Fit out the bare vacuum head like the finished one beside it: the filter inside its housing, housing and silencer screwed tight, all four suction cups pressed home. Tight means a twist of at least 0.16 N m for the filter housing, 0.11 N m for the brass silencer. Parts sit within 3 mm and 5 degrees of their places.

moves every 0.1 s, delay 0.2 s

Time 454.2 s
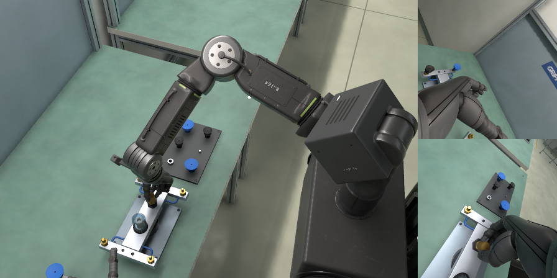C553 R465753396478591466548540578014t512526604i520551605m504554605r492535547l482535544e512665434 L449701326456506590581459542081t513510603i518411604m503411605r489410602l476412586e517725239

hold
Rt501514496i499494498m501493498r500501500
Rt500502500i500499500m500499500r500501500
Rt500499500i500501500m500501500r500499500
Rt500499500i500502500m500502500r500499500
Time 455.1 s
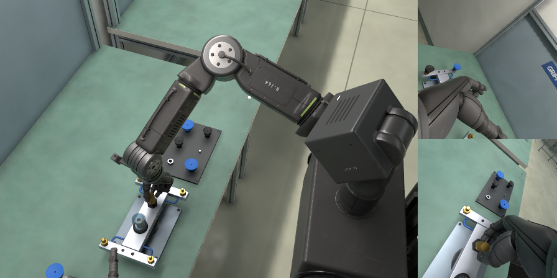C553 R465753396478591465549541577021t512522605i520554605m504556605r492535548l482535544e512665434 L449701326456506590581459542081t513510603i518411604m503411605r489410602l476412586e517725239

Rt501497500i500504500m501502500
Rr500499505l501498503
R501500501500491500500l501499503
R499500501500470500500t500501500r500500504
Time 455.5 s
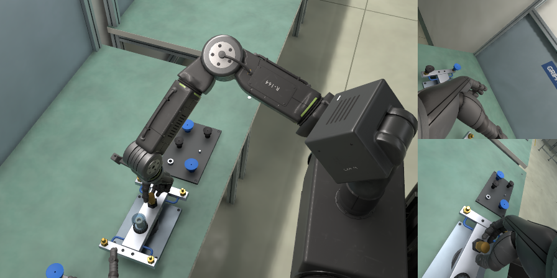C553 R465753396478591465549541577030t512518604i520560605m505560605r492534552l482533547e512665434 L449701326456506590581459542081t513510603i518411604m503411605r489410602l476412586e517725239

R497499502500448500500e503500505
R496499501500433501500l500500501
R496499500500426501500l500500501
R497499498500424501500e508510516
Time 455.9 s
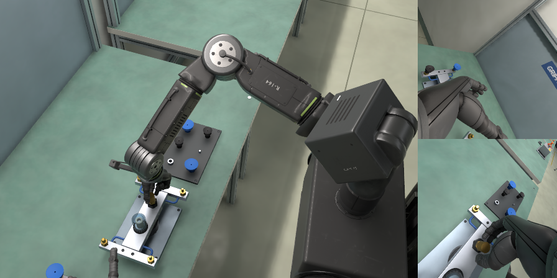C553 R465753396495591459511541590029t512518605i520560605m505560605r492534555l482533549e513665435 L449701326456506590581459542081t513510603i518411604m503411605r489410602l476412586e517725239

R497500498500424501500
R497499497500424501500
R499500497500424501500
R500499496500423501500e506509511
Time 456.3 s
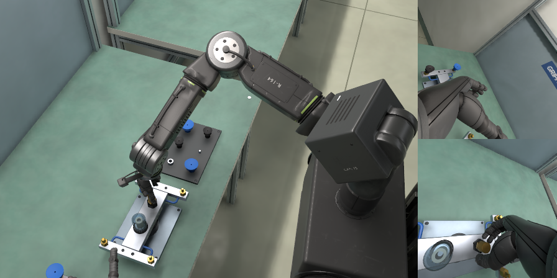C553 R464753396527591469441541569029t512518605i520560605m505560605r492534556l482533550e515668440 L449701326456506590581459542081t513510603i518411604m503411605r489410602l476412586e517725239

R501499496500423501500e505508509
R501499496500423501500e503510507
R502500496500424501500e502513506
R503500497499424501500e501515505
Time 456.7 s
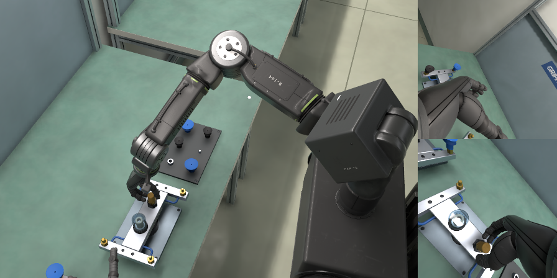C553 R465753395541591499409541502029t512518605i520560605m505560605r492534556l482533550e517670443 L449701326456506590581459542081t513510603i518411604m503411605r489410602l476412586e517725239

R504500497499424501500
R505499498499423501500
R506499499500423501500e497518500
R506499500500423500500e495517497
